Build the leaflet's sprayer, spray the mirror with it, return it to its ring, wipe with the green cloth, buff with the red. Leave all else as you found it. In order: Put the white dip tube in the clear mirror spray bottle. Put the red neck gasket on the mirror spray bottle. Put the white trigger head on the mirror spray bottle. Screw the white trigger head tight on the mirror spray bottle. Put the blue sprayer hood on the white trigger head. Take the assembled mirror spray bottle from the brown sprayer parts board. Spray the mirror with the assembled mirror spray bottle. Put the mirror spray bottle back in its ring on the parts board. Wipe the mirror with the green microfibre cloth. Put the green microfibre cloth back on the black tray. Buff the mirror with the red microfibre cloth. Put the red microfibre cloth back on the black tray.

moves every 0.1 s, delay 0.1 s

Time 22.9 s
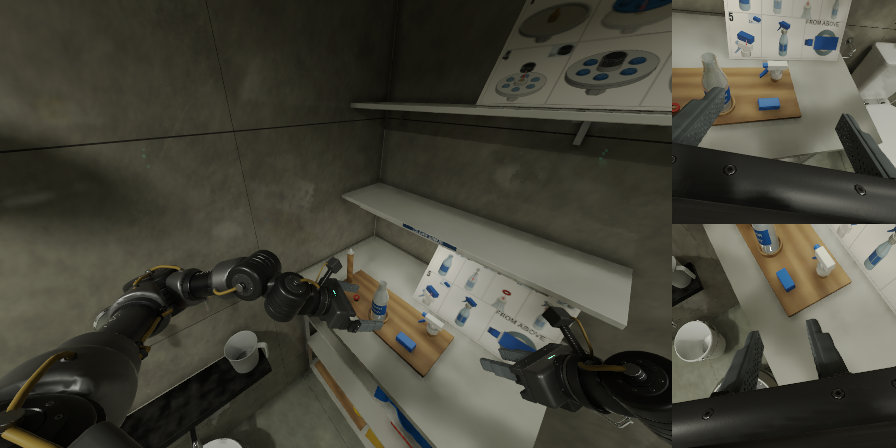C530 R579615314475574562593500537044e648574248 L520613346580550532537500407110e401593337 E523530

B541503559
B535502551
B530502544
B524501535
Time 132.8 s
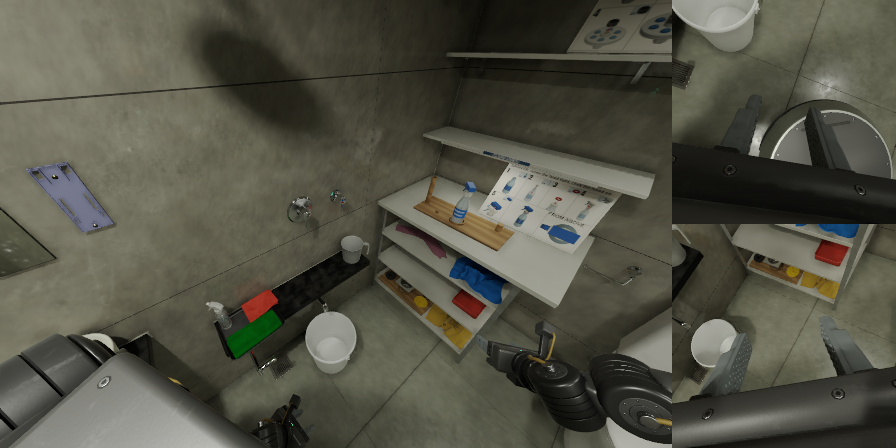C538 R603650317517571568597500476068e645569243 L476734296537585538572500431044e395639261 E524538

B430497538
B428497539
L499500499 B428497538
B428497538
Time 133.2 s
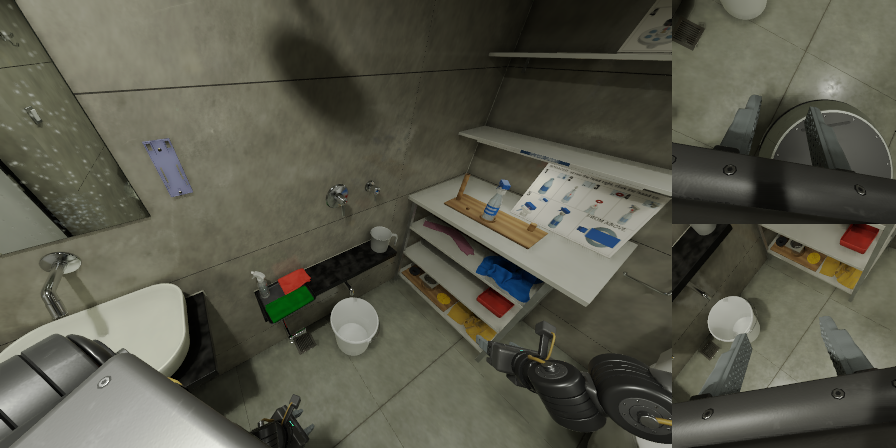C538 R603650318517571568597500476068e645569244 L476734296537585538572500431044e395639261 E524538

B427497539
B429497538
B430497537
B433498536
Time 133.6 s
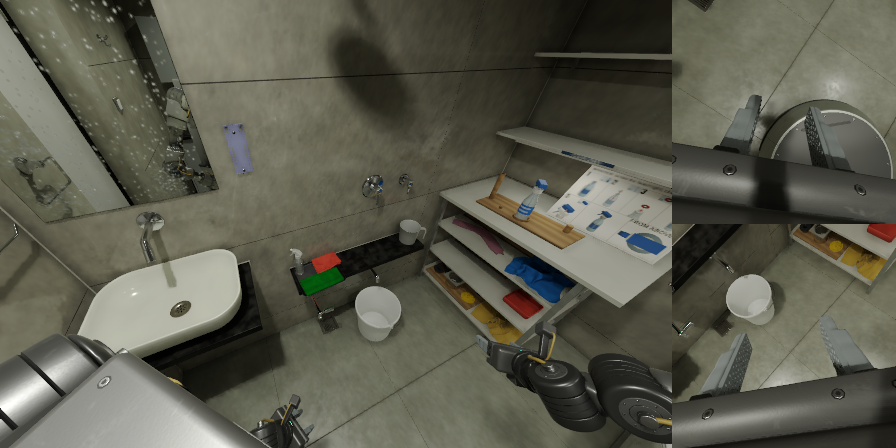C538 R603650318517571568597500476068e645569244 L476734296537585538572500431044e395639261 E524538

B434498534
B437498534
B441498532
B444498530
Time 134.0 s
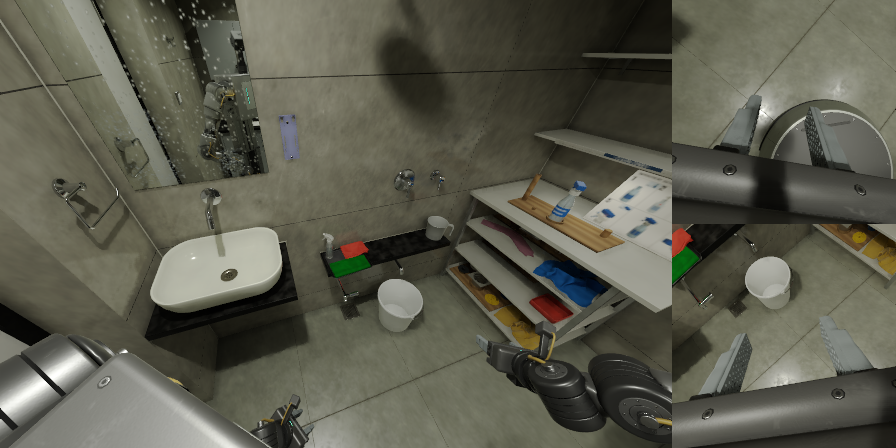C538 R603650318517571568597500476068e646569244 L476734296537585538572500431044e396639262 E524538

B450498526
B455499523
B460499520
R502501501 B465499518
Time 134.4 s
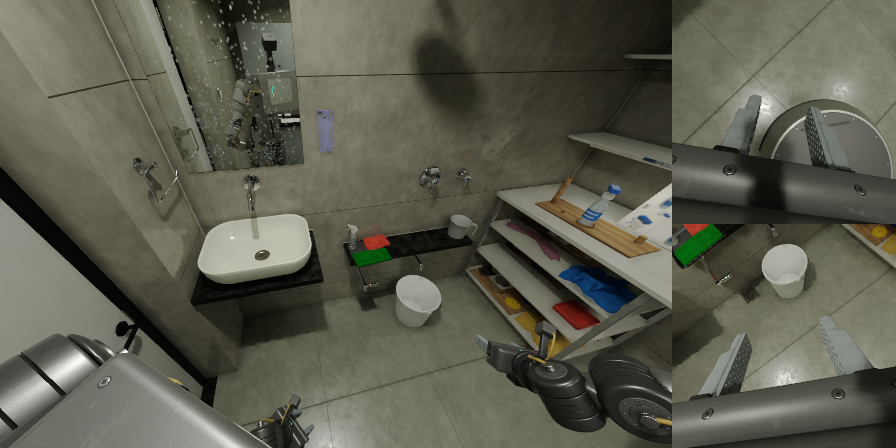C538 R603650318517571568597500476068e646569245 L476734296537585538572500431044e396639263 E524538

R502501500 L501500500 B471499514
B478500510
L501500501 B484500507
B490500505
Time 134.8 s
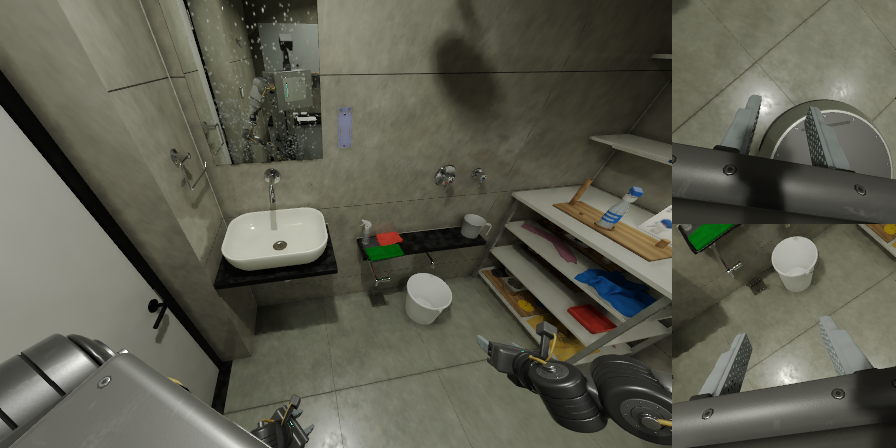C538 R604650318517571568597500476068e647569245 L476734296537585538572500431044e398639266 E524538

B497500504
B504500507
B512500516
B520500528
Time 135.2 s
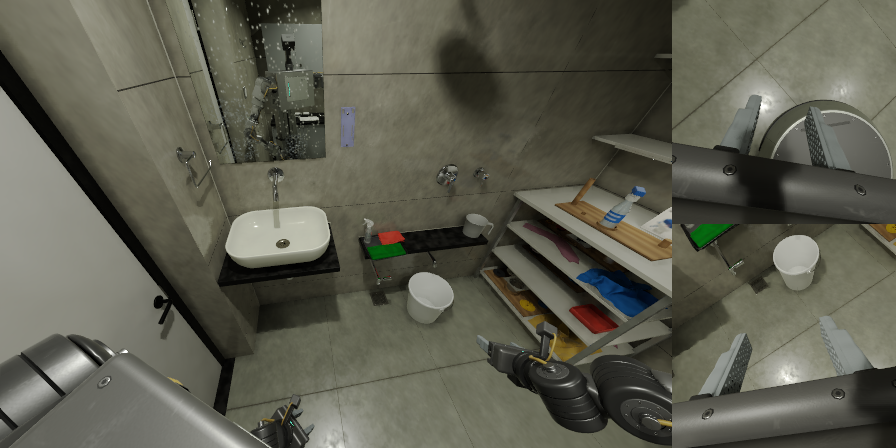C538 R604650318517571569597500476068e648569247 L476734296537585539572500431044e398639267 E524538

R499501503 B527501538
L499501501 B534501548
R499501503 L499501501 B541502553
B547503561
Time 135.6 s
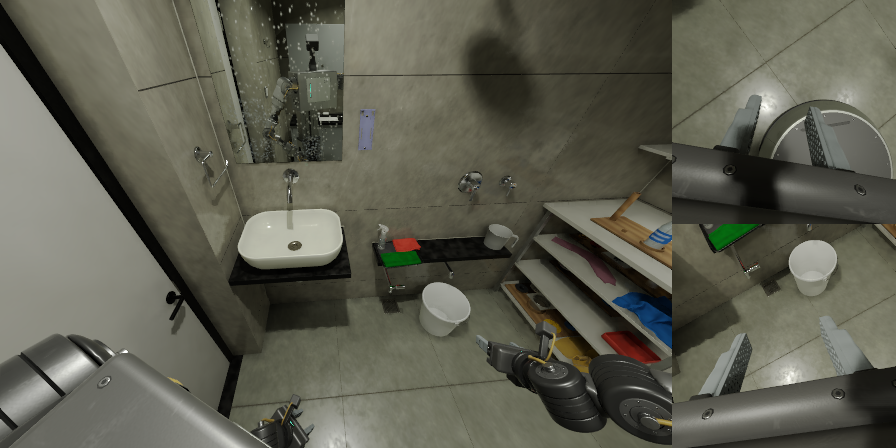C538 R603650318517571568597500476068e647569251 L476734296536585538572500431044e397639266 E524538

R500501502 B552503567
B557504572
B560505576
R499500502 B563505579
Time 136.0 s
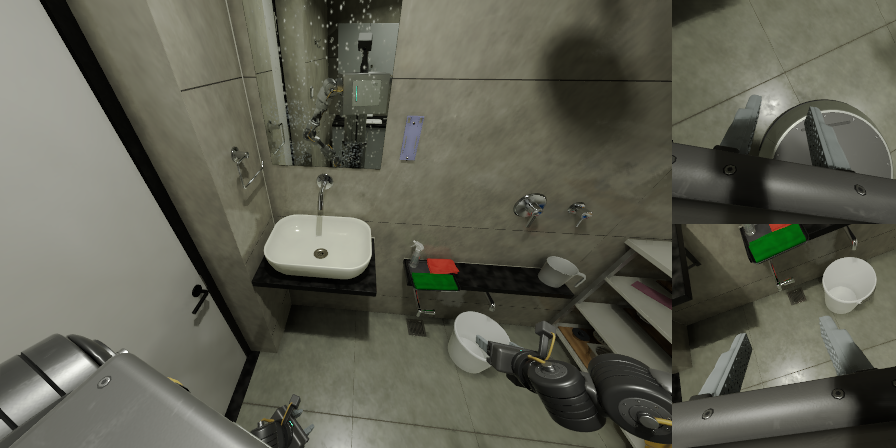C538 R603650318517571568597500476068e647569253 L476734296536585538572500431044e397639266 E524538

R498499501 B565505579
B567506582
L499500500 B566506582
R499500501 B565506578
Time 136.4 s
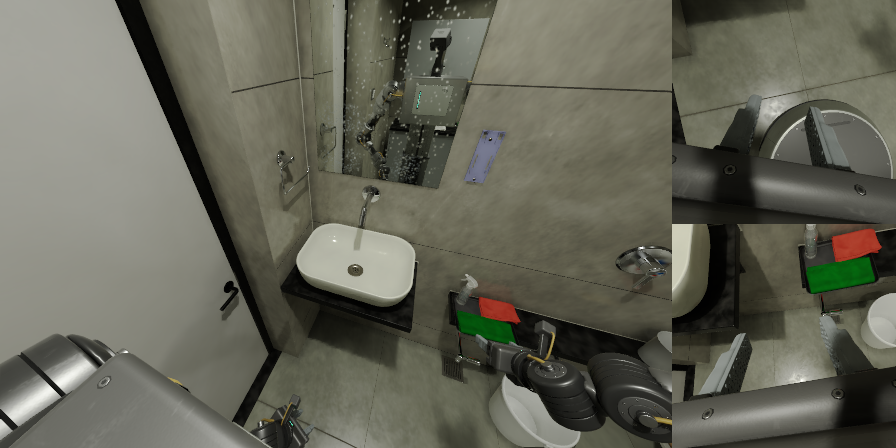C538 R603650318517571569597500476068e647569254 L476734296536585538572500431044e397639267 E524538

B562505573
B560505571
B556504567
B553504562
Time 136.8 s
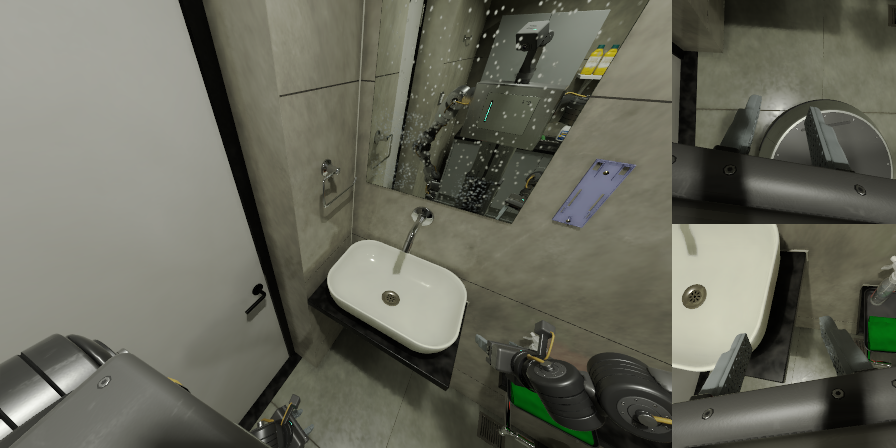C538 R603650318517571568597500476068e647569252 L476734296536585538572500431044e397638266 E524538

B546503554
R500499498 B540503548
B533502539
B526502530
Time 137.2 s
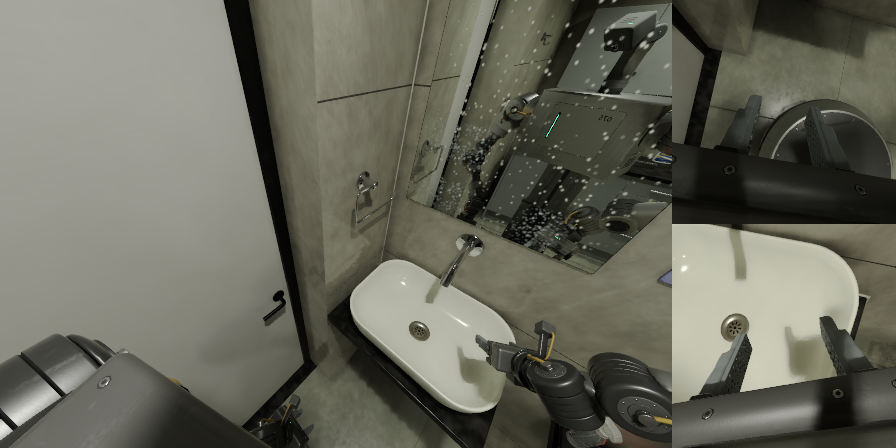C538 R603651317517571568597500476068e647569247 L476734295536585538572500431044e397638265 E524538

L500499499 B519502521
R500499498 B511501513
R501499498
hold
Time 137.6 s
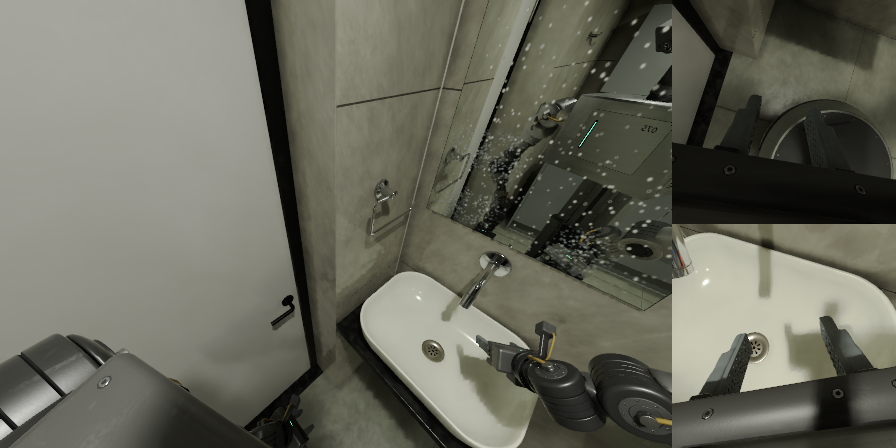C538 R603651317517571568597500476068e647569243 L476734295536585538572500431044e397638265 E524538

hold
R499499499
hold
hold
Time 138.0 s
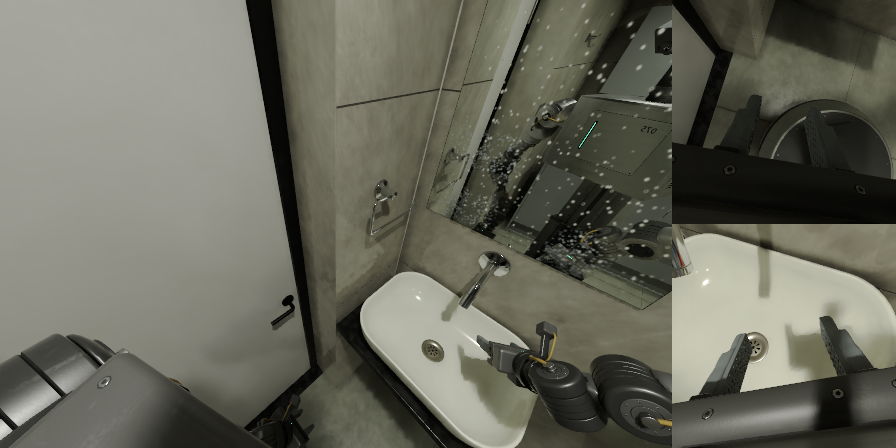C538 R604650317517571568597500476068e647569245 L476734296537585538572500431044e397639266 E524538

L501500500
hold
hold
hold
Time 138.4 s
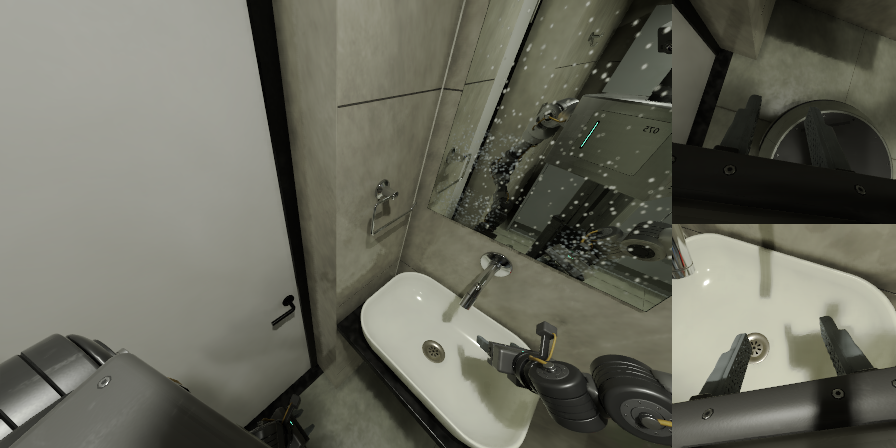C538 R603650317517571568597500476068e647569245 L476734296537585538572500431044e397639266 E524538

B500500500
E489496
E464487
E430476
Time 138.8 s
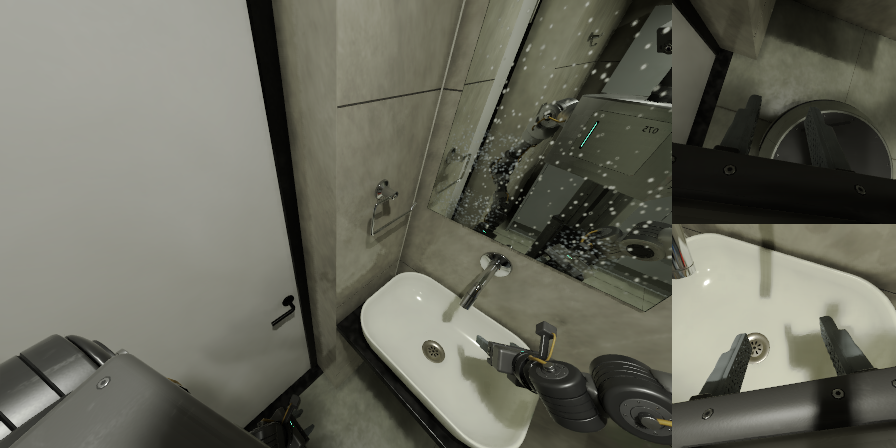C538 R601651320516571569598500478068e647569248 L475734295536585539574500433044e397639263 E522538

E399466
E379460
E374458
E384461
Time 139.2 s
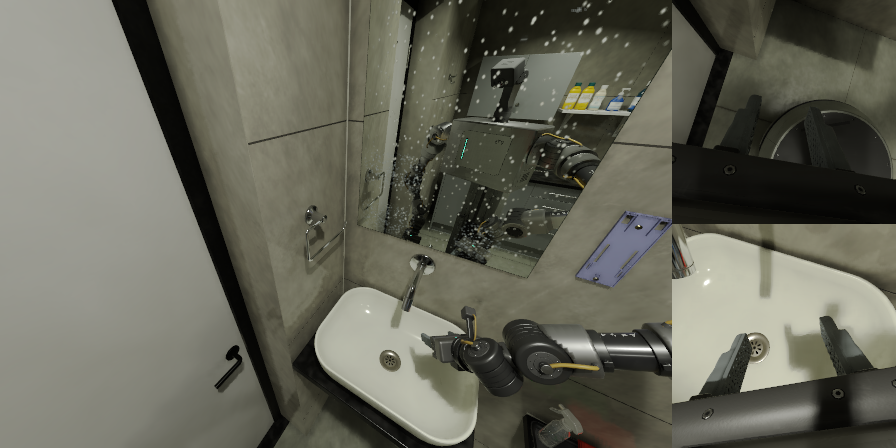C530 R555654352486571569598500520068e626572306 L450737278516585550595500469044e392642217 E498529

E411470
E447482
hold
hold
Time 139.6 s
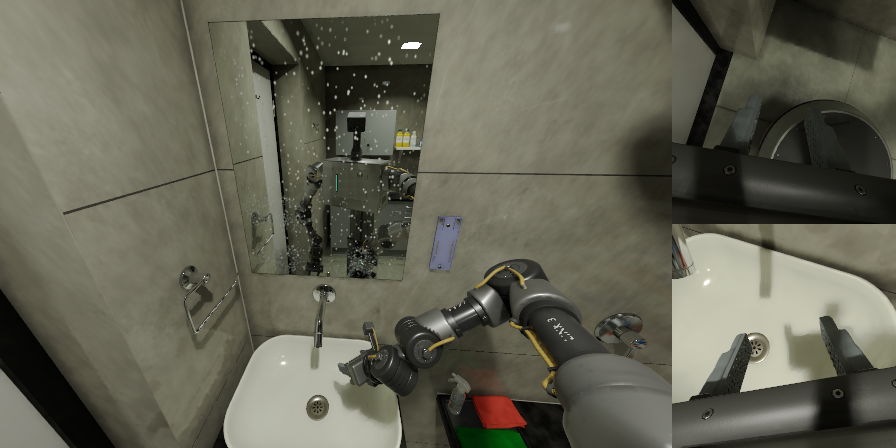C522 R506656363462571559584500554068e589575345 L435740256497585553600500505044e403645178 E477522

hold
hold
hold
hold
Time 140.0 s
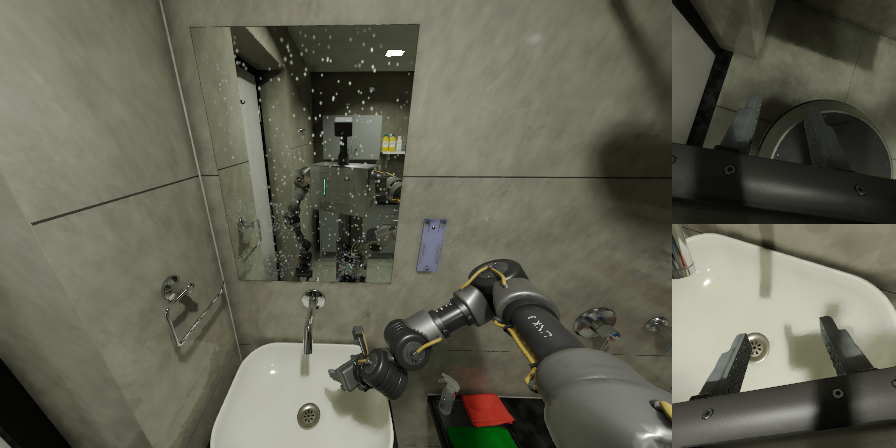C522 R504657363461571559583500556068e588575347 L434740255496585553600500507044e404645176 E476522

R521500493500503499500
R542501486499505497500
R553503483499507497500
R553507483500507498500
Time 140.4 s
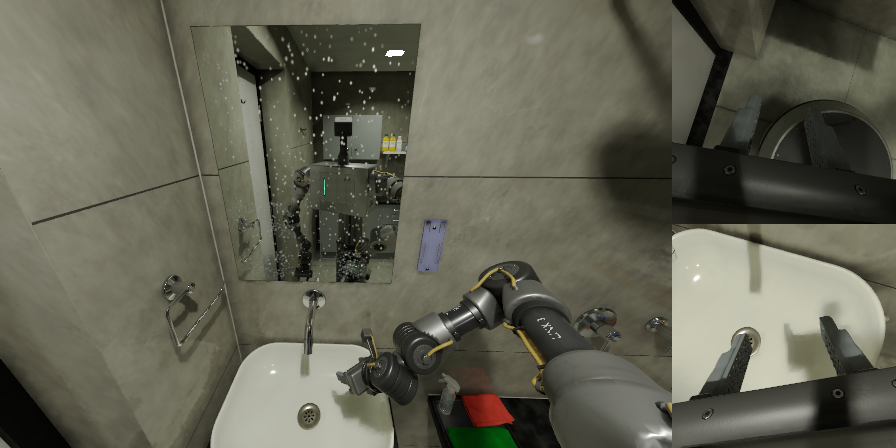C522 R515657360466572560586498552068e599575342 L435740255496585553600500507044e404645176 E476522

R552511485500508498500
R550513488500508498500
R548517490501508499500e541522461
R548520491502508500500e533521464
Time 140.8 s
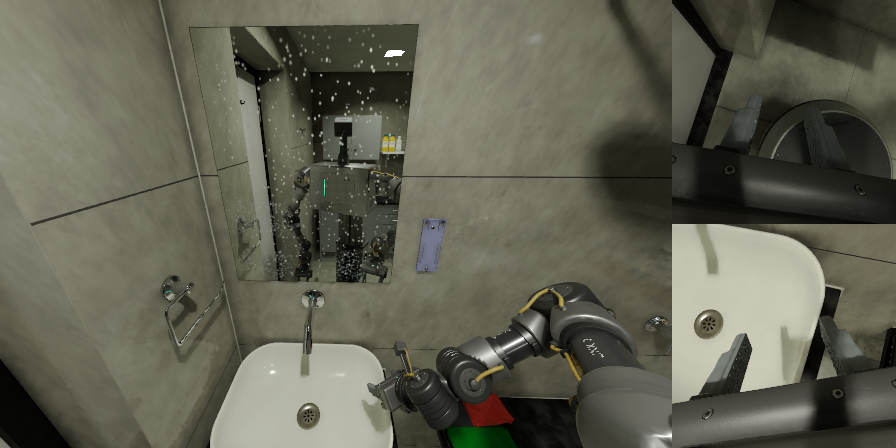C522 R537662353475574563591496541068e619583327 L434740255496585553600500507044e404645176 E476522

R549521494502509500500
R548524497502509500500
R547527498502509501500
R546528498502508501500
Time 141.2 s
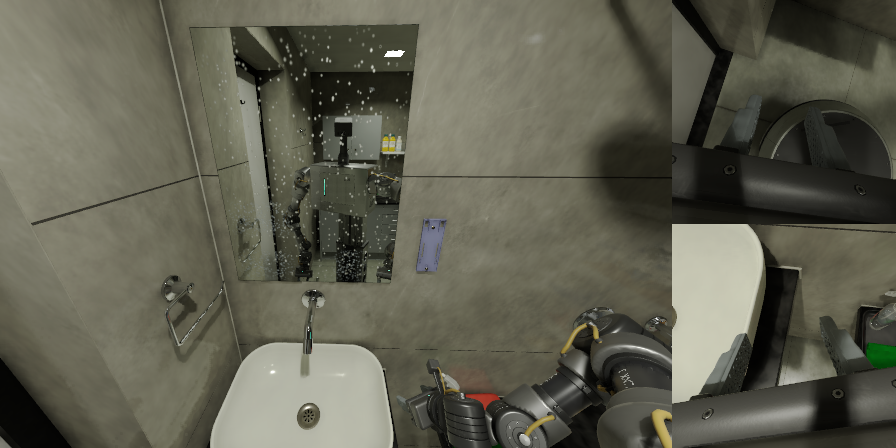C522 R557672351483573567596495529068e627588316 L434740255496585553600500507044e404645176 E476522

R546529498501508501500
R546529498501508502500
R545528499501507502500
R545528499501507501500
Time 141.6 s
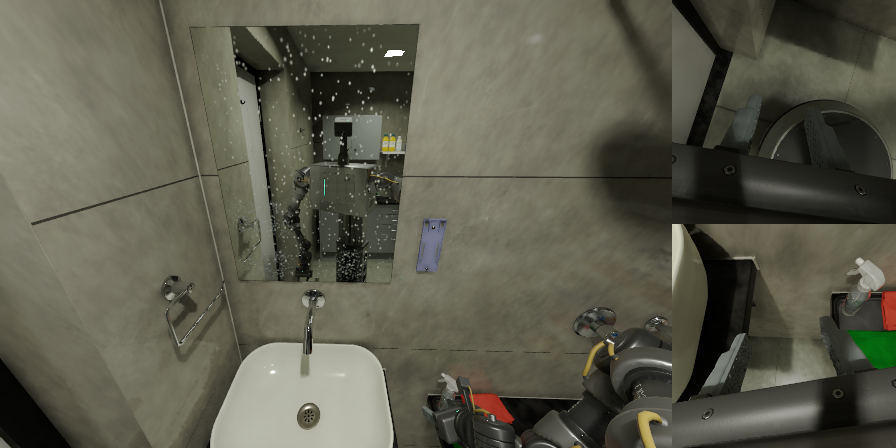C522 R577684350489571570598497518068e630590311 L434740255496585553600500507044e404645176 E476522

R546527500500506501500
R547525499500506501500
R548523499500506501500
R548521499500505501500
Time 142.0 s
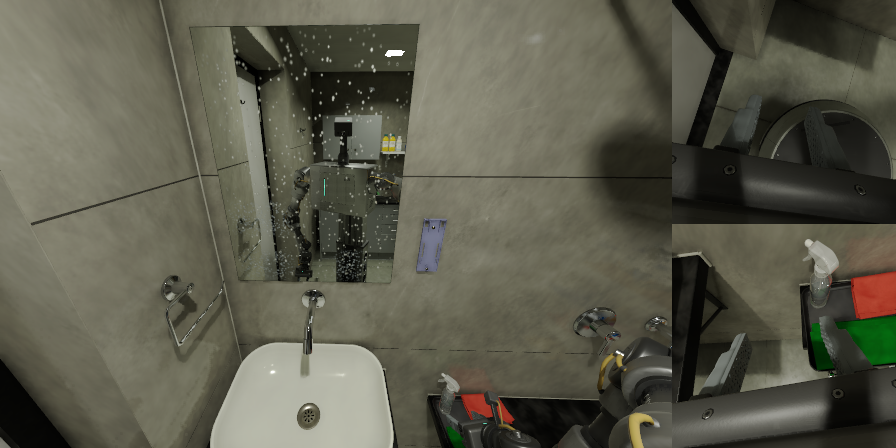C522 R597695350494570571600499509068e632591308 L434740255496585553600500507044e404645176 E476522

R549519499500504500500
R549517498500504500500
R550516497499504500500
R547513497499503500500
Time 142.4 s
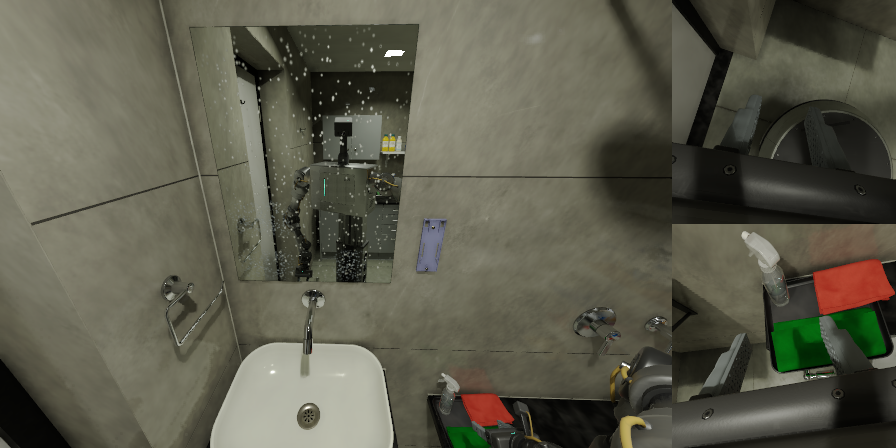C522 R618703349498570571600500503068e633594305 L434740255496585553600500507044e404645176 E476522

R531507498
R511502499
R501500500500501499500
hold
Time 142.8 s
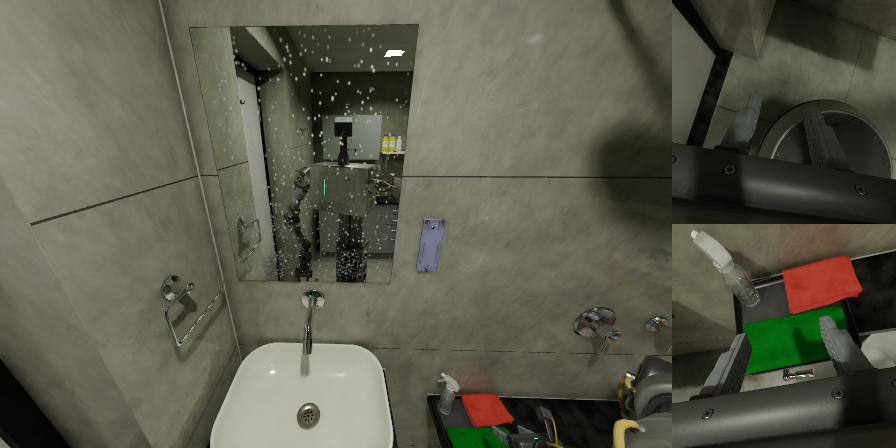C522 R628706348499571571600500501068e633595304 L434740255496585553600500507044e403645176 E476522

hold
hold
R500505500e499504502 L500504500e500504500
R499512500e499512502 L500512500e500512500
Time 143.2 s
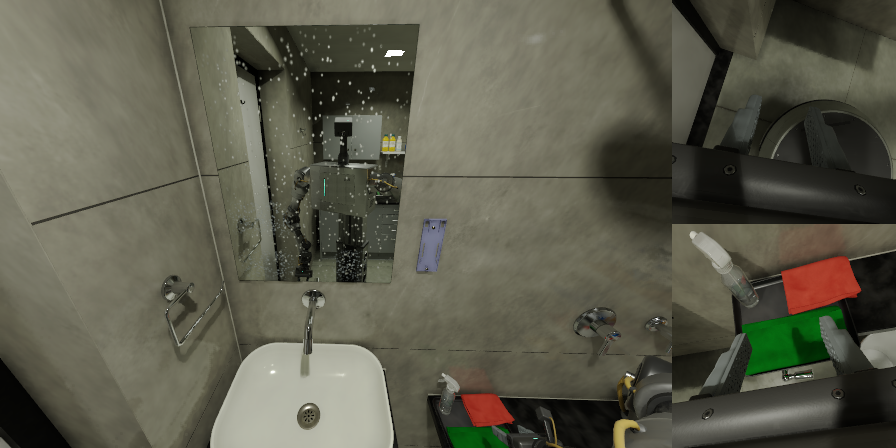C522 R629706349500571571600500500068e633595304 L434740255496585553600500507044e404645176 E476522

R499520500e499520501 L500521500e501520501
R500525501e499525500 L500525500e502523502
R500526500e498525500 L500526500e502523502
R500522499e499522500 L500522500e501521501
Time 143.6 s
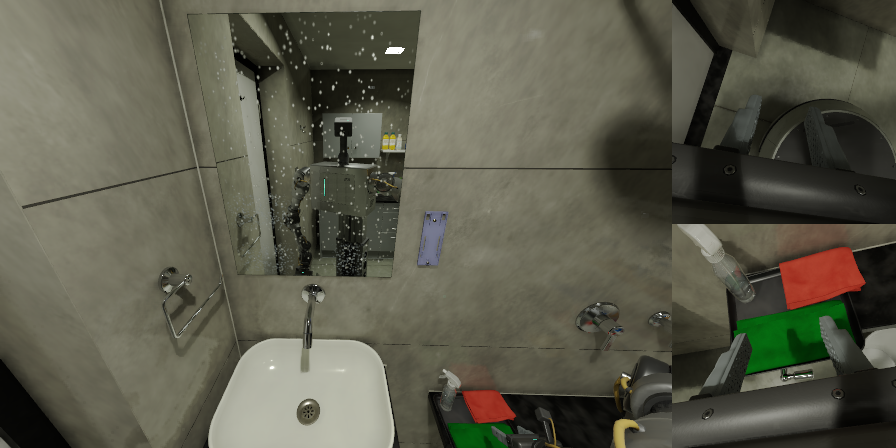C522 R628707349500571571600500500068e632597304 L434741255496585553600500507044e404646177 E476522

R500520500e500520500 L500520500e500520500
R500519500e501519500 L500519500e500520499
R500517500e502517500 L500517500e498520498
R500510500e503510500 L500510500e497515497
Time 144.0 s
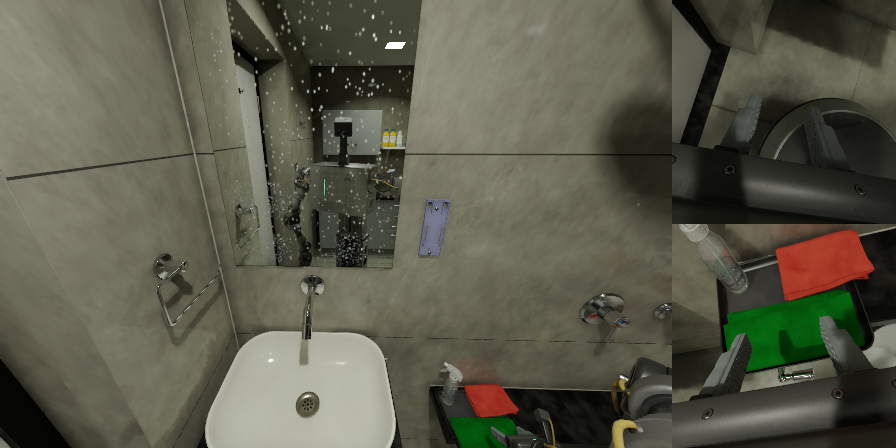C522 R628708349500571571600500500068e632597304 L434741255496585553600500507044e404646177 E476522

hold
hold
hold
L500501500
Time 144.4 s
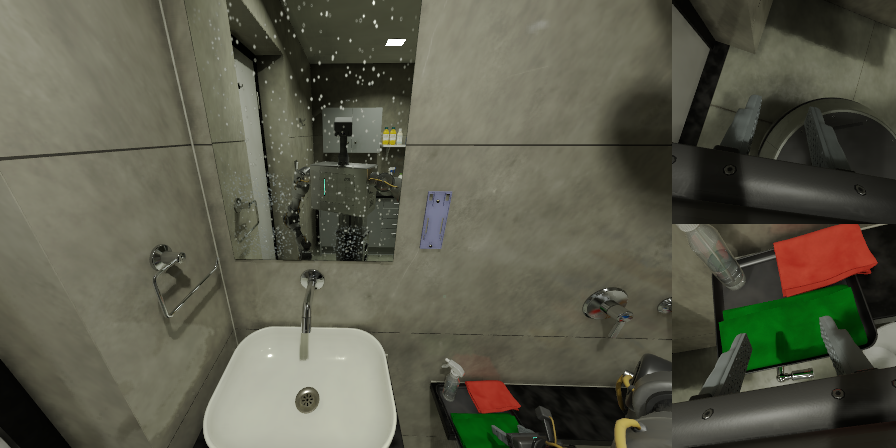C522 R628706349500571571600500500068e633595304 L434740255496585553600500507044e404645176 E476522

hold
R500509504
R499525512
R498536518
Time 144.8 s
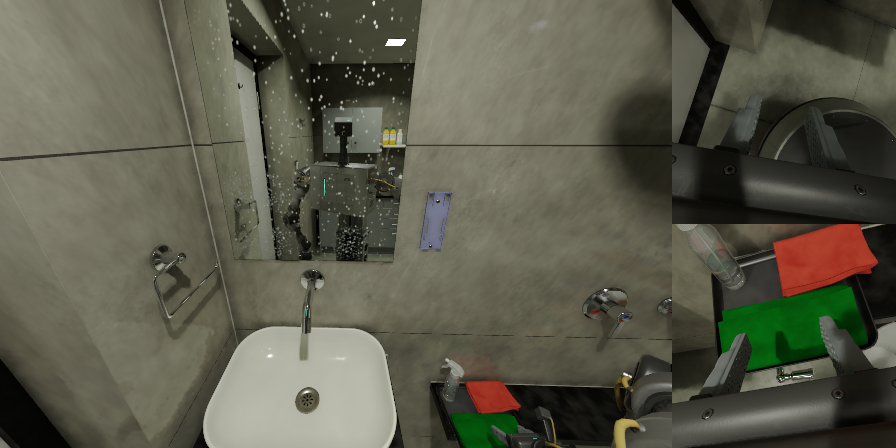C522 R628709350500570571600500500068e630599305 L434740255496585553600500507044e404645176 E476522

R499540520499500500500
R500534516
R500523509
R500514505
